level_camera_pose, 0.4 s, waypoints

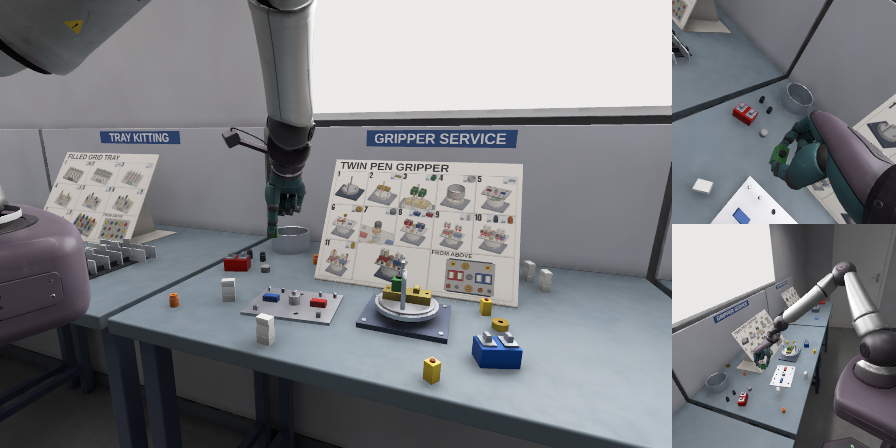R -132 176 723, -17 99 -1, -6 0 100, 10, tips 16 30 124, 16 66 125, 6 44 64, -10 41 57, -22 41 52. Base. Camera 311, 0 23 97, 100 -1 0
R467544431483599499494500600010t500500500i500500500m500500500r500500500l500500500 B500500500

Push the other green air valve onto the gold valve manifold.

R496542415483598502511500599000t505535484i506464483m500501498 B500501500
